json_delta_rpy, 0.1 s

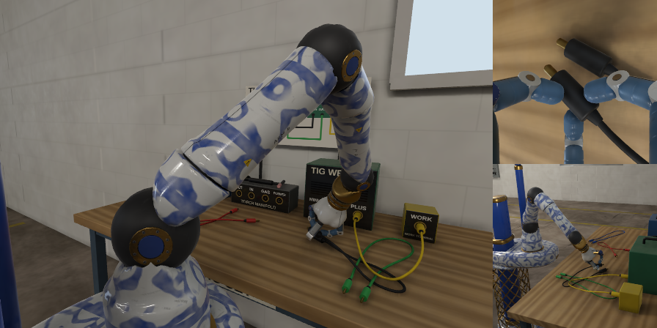R 557 -158 899, 43 38 -82, -62 -54 -57, 22, tips 0 -19 131, 16 8 132, -17 9 132. Base. Camera -186 -229 1216, 91 38 -15, 38 -92 2

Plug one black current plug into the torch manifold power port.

{"arm": {"position": {"x": 11.9, "y": 17.7, "z": 9.8}, "rotation": {"roll": 0.4, "pitch": -0.3, "yaw": -5.2}, "grip": 0.05, "middle": {"middle_x": 0.2, "middle_y": -1.1, "middle_z": 0.1}}}
